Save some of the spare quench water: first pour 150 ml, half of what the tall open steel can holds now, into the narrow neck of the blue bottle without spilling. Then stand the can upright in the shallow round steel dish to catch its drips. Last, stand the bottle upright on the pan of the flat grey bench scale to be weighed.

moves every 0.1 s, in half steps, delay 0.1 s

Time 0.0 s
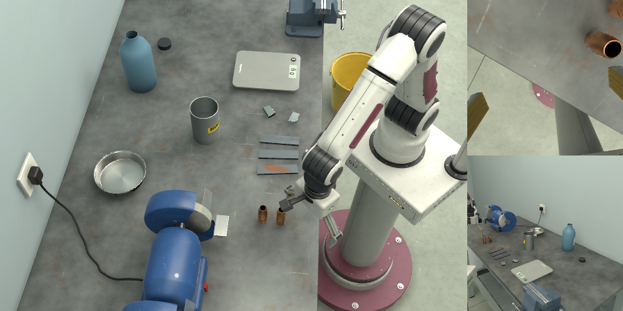C555 R544816418500600500438500578144

hold
R500494500498500502500
R500482500496498506500
R502460502490498512500
R502436504484496520500
R488422516478500526500
R470420534476506530500
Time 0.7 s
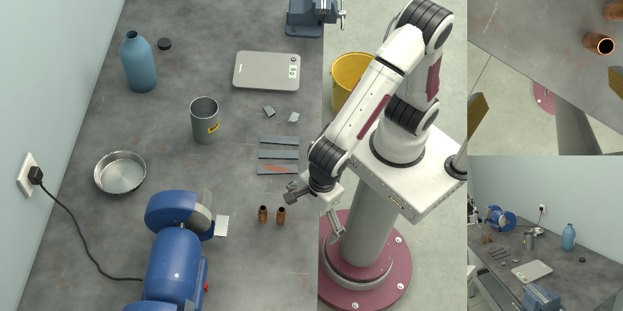C555 R544810418493600495437500577144

R446440556478516528500
R429466578484524524500
R419488593488530520500
R419498603490532518500
R425500609492534518500
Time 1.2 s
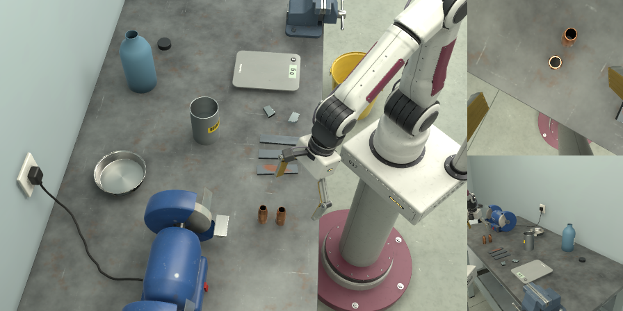C555 R531798433471594482448501586144

R431502612494534518500
R437500616496534518500
R441500618496532518500
R449500622496532520500
R455502626498534520500
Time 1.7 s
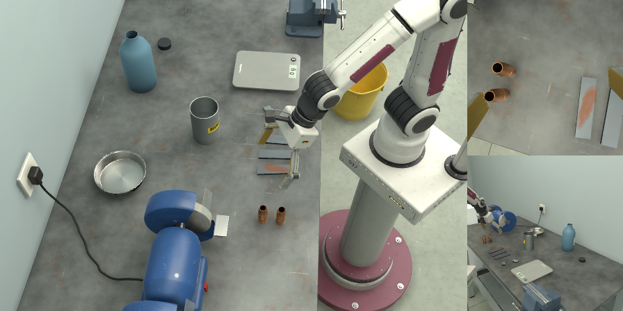C555 R517798456457589485469501595144

R463502630498534520500
R469500632500534518500
R475502634500532520500
R475506632502532520500
R473514616502526520500
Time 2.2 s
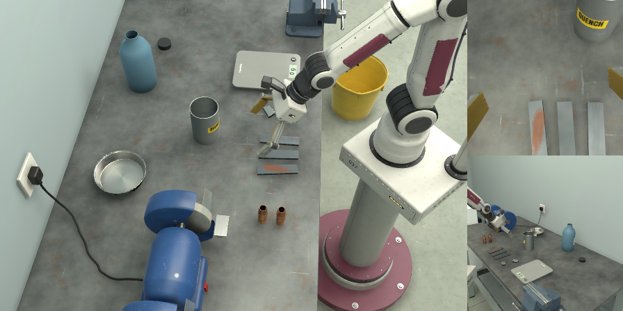C555 R508799486440580496495501600144

R465522588502520516500
R460526568502514516500
R460528550502510512500
R464528534504506510500
R472522518502504508500
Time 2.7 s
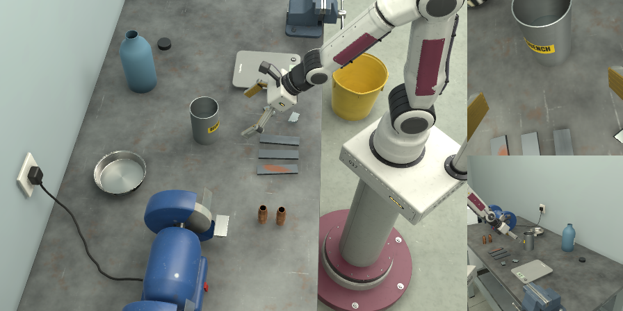C555 R500804502431573505507501600144

hold
R494504502
R498502500
hold
hold
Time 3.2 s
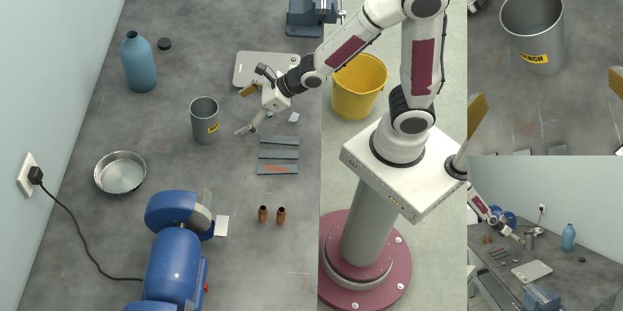C555 R498806503429571506509500600144

R492504500502500504500
R480508502502500508500
R460518504502500518500
R440526506502500526500
R422536507502500534500
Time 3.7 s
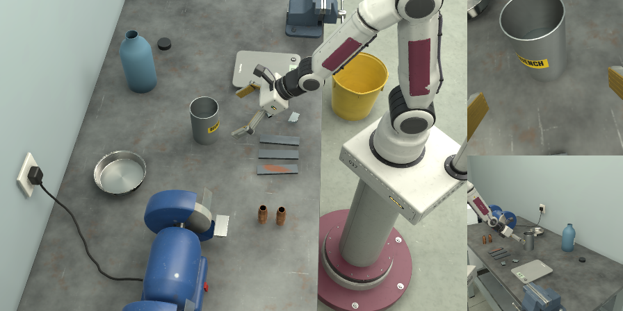C555 R494807504426567507509500600144

R410536509502500536500
R410532509502500530500
R416526509502500522500
R432516506
R452510504
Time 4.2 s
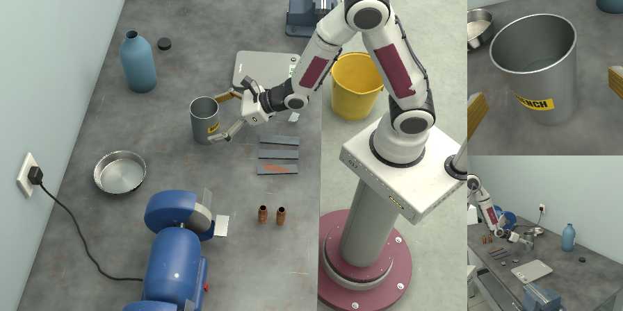C555 R474815505413549508509500600144

R474504502
hold
hold
R500498500500500502460
R500500500500500502460
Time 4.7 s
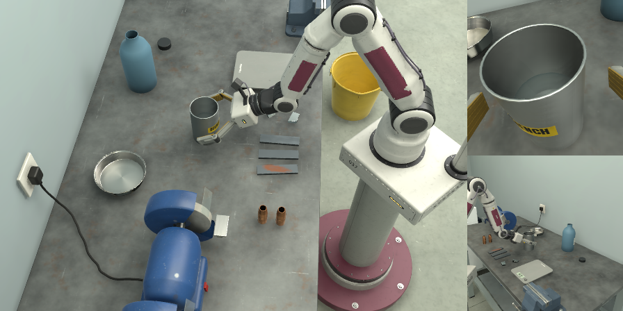C555 R470816506412547508509500600144

R500500500500500500460
R500500500500500500460
R500500500500500500460
R500500500500500500460
R500500500500500500460
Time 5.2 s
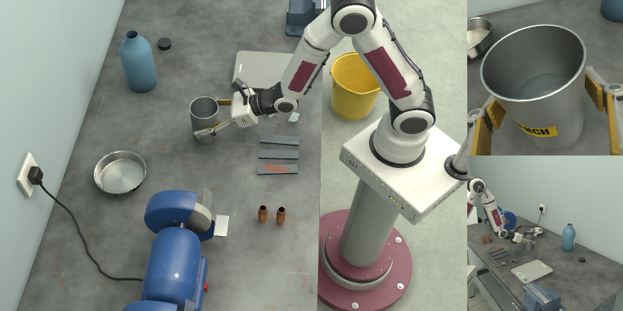C555 R470816506412547508509500600082

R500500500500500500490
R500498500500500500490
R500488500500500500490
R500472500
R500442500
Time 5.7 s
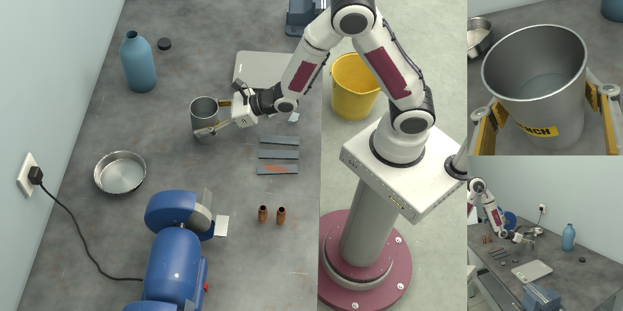C555 R470816506412547508509500600082

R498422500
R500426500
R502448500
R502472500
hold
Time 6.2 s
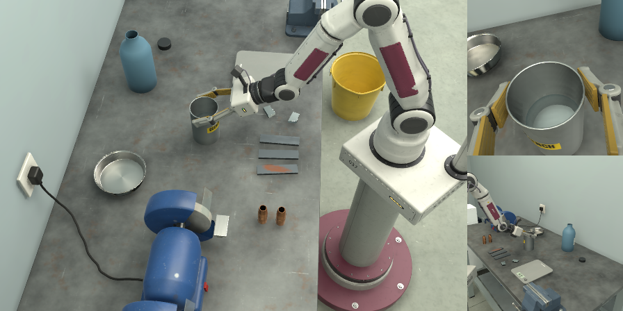C555 R470802506412547508509500600083

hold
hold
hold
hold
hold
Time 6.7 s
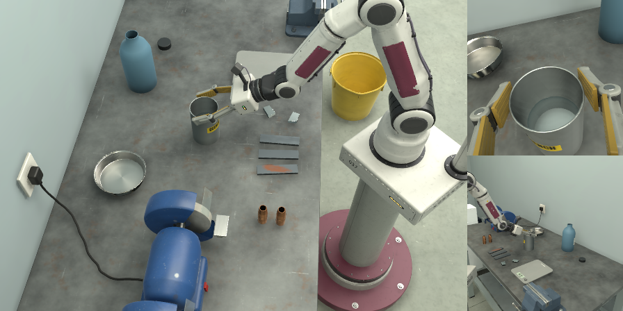C555 R470801506412547508509500600082

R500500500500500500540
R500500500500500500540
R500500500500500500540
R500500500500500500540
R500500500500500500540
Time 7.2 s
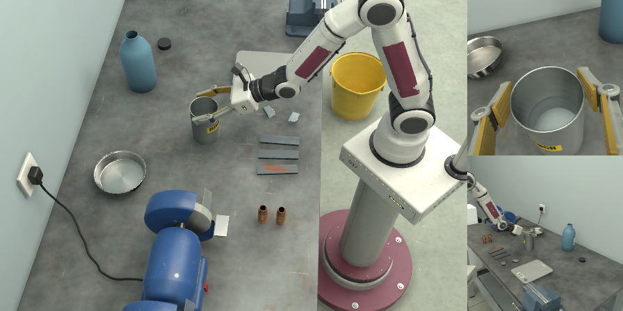C555 R470801506412547508509500600091

R500500500500500500540
R500500500500500500522
hold
R500502500
R500514500
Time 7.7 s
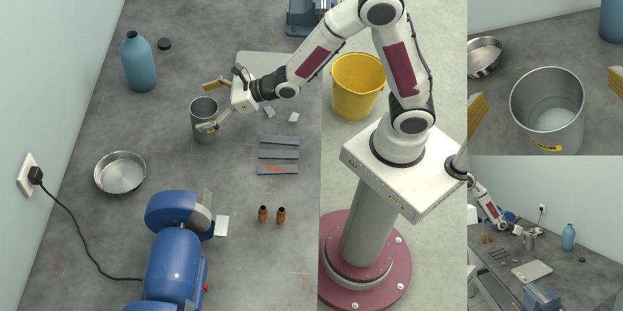C555 R470801506412547508509500600144

R500530500
R500554500
R500572500
R500570500
R500554500
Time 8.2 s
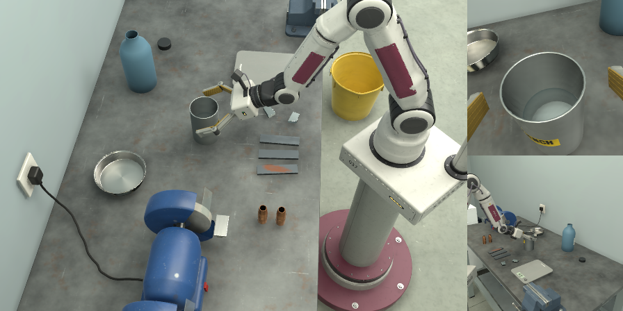C555 R470809506412547508509500600144

R500530500
hold
hold
R500500500500500500460
R500500500500500500460
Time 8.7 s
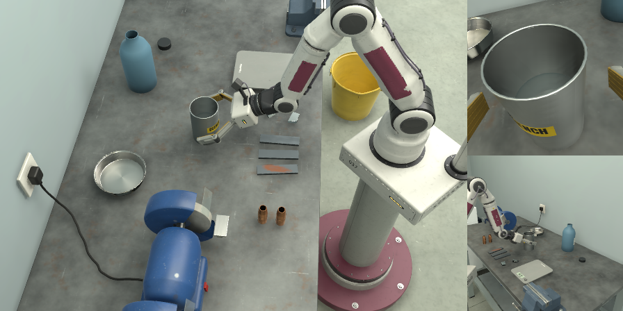C555 R470816506412547508509500600144

R500500500500500500460
hold
R500500500500500500460
R500500500500500500460
R500500500500500500460
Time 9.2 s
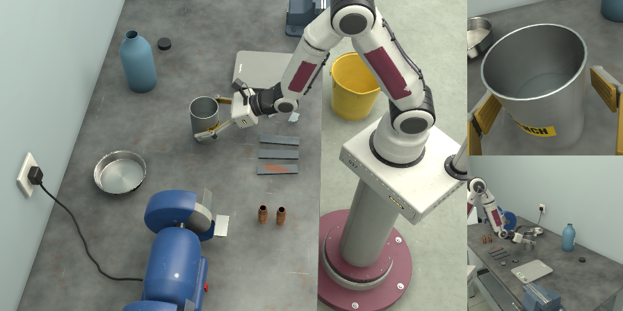C555 R470816506412547508509500600104

R500500500500500500460
R500500500500500500460
R500500500500500500460
R500498500500500500490
R500486500500500500490
